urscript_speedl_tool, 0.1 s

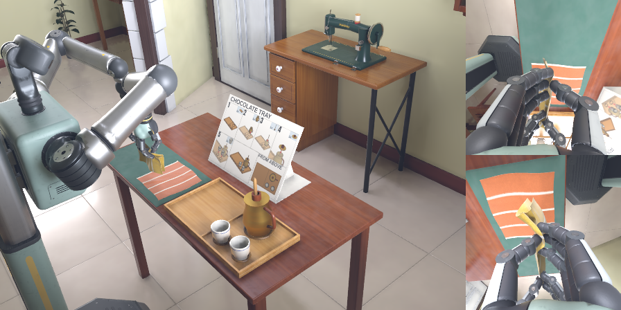R -399 966 1588, -5 100 4, -82 -2 -57, 0, tips 0 -11 144, 23 -1 144, 0 5 148, -23 -6 144. L -464 955 1682, 0 100 -2, 83 1 56, 0, tips 0 19 143, 23 6 144, 0 3 145, -23 6 144. Base. Camera 1883, -4 53 84, 100 8 0

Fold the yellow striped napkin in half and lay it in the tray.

speedl(in_tool([0.000, 0.000, 0.000, 0.00, 0.00, 0.00]), a=5) # right
rq_move(255) # right
set_thumb([0.000, 0.000, 0.000]) # right
set_index([0.000, 0.000, 0.000]) # right
set_middle([0.000, 0.000, 0.000]) # right
set_ring([0.000, 0.000, 0.000]) # right
speedl(in_tool([0.000, 0.000, 0.000, 0.00, 0.00, 0.00]), a=5) # left
rq_move(255) # left
set_thumb([0.000, 0.000, 0.000]) # left
set_index([0.000, 0.000, 0.000]) # left
set_middle([0.000, 0.000, 0.000]) # left
set_ring([0.000, 0.000, 0.000]) # left
set_base([-0.022, -0.175, 0.00])
